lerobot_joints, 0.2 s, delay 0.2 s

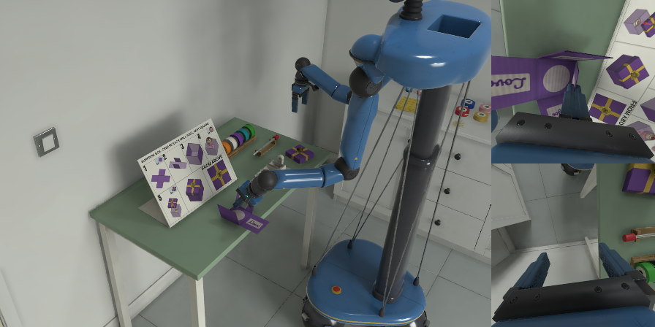R joints 7 24 85 0 -110 -7, 571 -276 142, 0 0 -100, 0 100 0, 94. L joints 48 -2 99 29 -72 -143, 443 468 64, 61 -1 -80, 80 -2 61, 0. Torso joints 743. Base. Camera -446 1758 1356, 45 -68 -57, -83 -56 1
{"right_j1.pos": 7.0, "right_j2.pos": 24.4, "right_j3.pos": 85.4, "right_j4.pos": 0.0, "right_j5.pos": -109.9, "right_j6.pos": -7.0, "right_grip.pos": 100, "left_j1.pos": 48.3, "left_j2.pos": -2.3, "left_j3.pos": 98.6, "left_j4.pos": 28.9, "left_j5.pos": -72.3, "left_j6.pos": -142.6, "left_grip.pos": 0, "t1.pos": 743.5, "forward.pos": 0.0, "left.pos": 0.0, "turn_left.pos": 0.0}

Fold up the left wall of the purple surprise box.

{"right_j1.pos": 7.0, "right_j2.pos": 24.5, "right_j3.pos": 85.4, "right_j4.pos": 0.0, "right_j5.pos": -109.9, "right_j6.pos": -7.0, "right_grip.pos": 100, "left_j1.pos": 53.7, "left_j2.pos": -5.9, "left_j3.pos": 95.6, "left_j4.pos": 41.6, "left_j5.pos": -64.5, "left_j6.pos": -154.8, "left_grip.pos": 0, "t1.pos": 743.5, "forward.pos": 0.0, "left.pos": 0.0, "turn_left.pos": 0.0}
